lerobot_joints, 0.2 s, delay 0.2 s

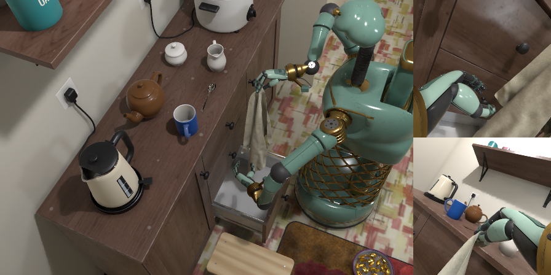R joints 143 3 77 116 46 62 -49, 366 144 862, 49 51 -71, 74 18 64, 0, tips 12 34 106, 17 41 105, 2 39 106. L joints 72 57 19 70 -99 77 92, 370 273 521, 24 -94 -24, -97 -24 0, 35, tips 13 -16 104, 18 -63 105, 3 -63 105. Torso joints 380. Camera 16 1059 2068, 30 -46 -84, -90 -42 -10
{"right_j1.pos": 142.9, "right_j2.pos": 2.9, "right_j3.pos": 77.3, "right_j4.pos": 116.1, "right_j5.pos": 46.1, "right_j6.pos": 61.8, "right_j7.pos": -49.0, "right_grip.pos": 0, "right_thumb_x.pos": 11.5, "right_thumb_y.pos": 33.8, "right_thumb_z.pos": 105.9, "right_index_x.pos": 17.3, "right_index_y.pos": 40.7, "right_index_z.pos": 105.0, "right_middle_x.pos": 2.5, "right_middle_y.pos": 39.2, "right_middle_z.pos": 106.4, "left_j1.pos": 72.0, "left_j2.pos": 56.7, "left_j3.pos": 19.2, "left_j4.pos": 70.3, "left_j5.pos": -99.4, "left_j6.pos": 76.7, "left_j7.pos": 91.9, "left_grip.pos": 43, "left_thumb_x.pos": 12.9, "left_thumb_y.pos": -15.8, "left_thumb_z.pos": 104.1, "left_index_x.pos": 17.8, "left_index_y.pos": -63.3, "left_index_z.pos": 105.3, "left_middle_x.pos": 3.4, "left_middle_y.pos": -63.4, "left_middle_z.pos": 105.2, "t1.pos": 380.0}

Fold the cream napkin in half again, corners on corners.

{"right_j1.pos": 142.9, "right_j2.pos": 2.9, "right_j3.pos": 77.3, "right_j4.pos": 116.1, "right_j5.pos": 46.1, "right_j6.pos": 61.8, "right_j7.pos": -49.0, "right_grip.pos": 0, "right_thumb_x.pos": 13.8, "right_thumb_y.pos": 48.9, "right_thumb_z.pos": 101.2, "right_index_x.pos": 16.5, "right_index_y.pos": 31.6, "right_index_z.pos": 101.4, "right_middle_x.pos": 3.6, "right_middle_y.pos": 34.0, "right_middle_z.pos": 103.6, "left_j1.pos": 71.9, "left_j2.pos": 54.6, "left_j3.pos": 20.6, "left_j4.pos": 67.7, "left_j5.pos": -97.3, "left_j6.pos": 76.2, "left_j7.pos": 94.9, "left_grip.pos": 44, "left_thumb_x.pos": 13.0, "left_thumb_y.pos": -15.5, "left_thumb_z.pos": 104.1, "left_index_x.pos": 17.8, "left_index_y.pos": -62.8, "left_index_z.pos": 105.1, "left_middle_x.pos": 3.4, "left_middle_y.pos": -63.9, "left_middle_z.pos": 105.0, "t1.pos": 380.0}
